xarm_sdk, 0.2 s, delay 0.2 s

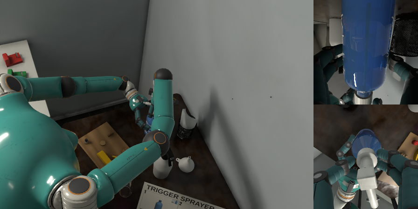R 586 10 862, 0 0 -100, -87 -49 0, 37, tips 0 -27 145, 12 26 146, -12 27 146. L 585 11 770, 5 -98 -21, 100 5 0, 65, tips 0 41 145, 12 -42 146, -12 -41 147. Base. Camera -138 -643 2300, 42 39 -82, 78 -62 11
right.set_servo_cartesian([585.9, 10.3, 862.0, 179.9, 0.0, -60.7])
right.set_gripper_position(250)
right.move_thumb(0.0, -27.4, 145.2)
right.move_index(11.5, 26.5, 146.4)
right.move_middle(-11.5, 26.9, 146.3)
left.set_servo_cartesian([584.8, 11.5, 770.4, 179.4, 77.9, 92.2])
left.set_gripper_position(441)
left.move_thumb(0.0, 41.1, 145.1)
left.move_index(11.5, -42.2, 146.4)
left.move_middle(-11.5, -40.8, 146.6)
base.move(0.0, 0.0, 0.0)

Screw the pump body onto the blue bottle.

right.set_servo_cartesian([585.9, 10.3, 862.1, 179.9, 0.0, -60.7])
right.set_gripper_position(170)
right.move_thumb(0.0, -21.1, 145.2)
right.move_index(11.5, 21.8, 146.4)
right.move_middle(-11.5, 20.5, 146.3)
left.set_servo_cartesian([584.9, 11.7, 770.5, 179.5, 77.9, 92.3])
left.set_gripper_position(343)
left.move_thumb(0.0, 7.0, 135.8)
left.move_index(11.5, -15.2, 141.4)
left.move_middle(-11.5, -11.9, 140.6)
base.move(0.0, -0.2, 0.0)
